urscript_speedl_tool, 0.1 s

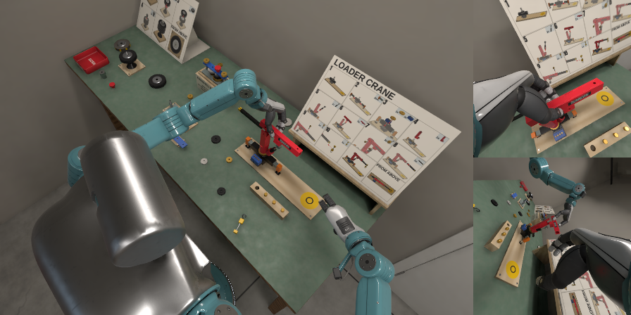R 283 847 323, 12 84 53, -46 -42 78, 60, tips 15 9 124, 24 84 125, 6 84 125. L 131 809 601, 10 90 -42, -73 -22 -65, 15, tips 16 -31 124, 24 -61 125, 6 -61 125. Base. Camera 1043, 0 85 52, 100 0 0

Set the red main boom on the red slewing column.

speedl(in_tool([0.000, 0.000, 0.000, 0.00, 0.00, 0.00]), a=5) # right
rq_move(95) # right
set_thumb([0.000, 0.000, 0.000]) # right
set_index([0.000, 0.000, 0.000]) # right
set_middle([0.000, 0.000, 0.000]) # right
speedl(in_tool([-0.002, -0.003, 0.014, 0.00, 0.00, 0.00]), a=5) # left
rq_move(255) # left
set_thumb([0.000, 0.000, 0.000]) # left
set_index([0.000, 0.000, 0.000]) # left
set_middle([0.000, 0.000, 0.000]) # left
set_base([0.000, 0.000, 0.00])
